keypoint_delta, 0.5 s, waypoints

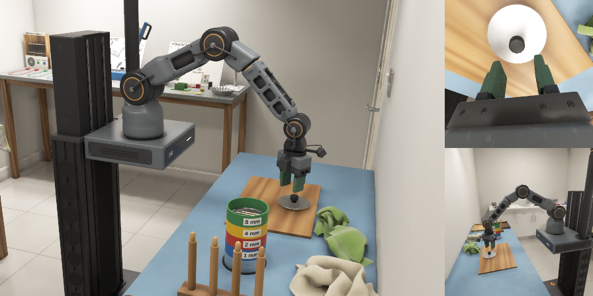R 237 571 1309, 0 100 0, 59 0 -80, 45. Base. Camera 656, 1 33 94, 100 -4 0

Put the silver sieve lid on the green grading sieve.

R510518506501499501501499501 B500500500
